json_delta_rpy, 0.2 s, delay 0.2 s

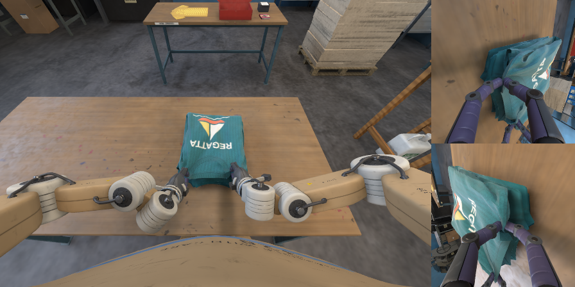R 356 -65 91, 66 16 -73, -71 -17 -68, 1, tips 0 -9 147, 0 9 148. L 335 106 95, 67 -10 -73, 72 -11 68, 0, tips 0 7 147, 0 -8 148. Base. Head 0 54. Camera 90 0 646, 59 0 -81, 0 -100 0

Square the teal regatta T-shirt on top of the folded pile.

{"right": {"position": {"x": 0.0, "y": 0.1, "z": 2.8}, "grip": 0.00, "thumb": {"thumb_x": 0.0, "thumb_y": -5.0, "thumb_z": 3.2}, "index": {"index_x": 0.0, "index_y": 5.8, "index_z": 5.3}}, "left": {"position": {"x": 1.0, "y": 0.1, "z": 2.2}, "thumb": {"thumb_x": 0.0, "thumb_y": 5.8, "thumb_z": 3.0}, "index": {"index_x": 0.0, "index_y": -6.1, "index_z": 4.6}}}
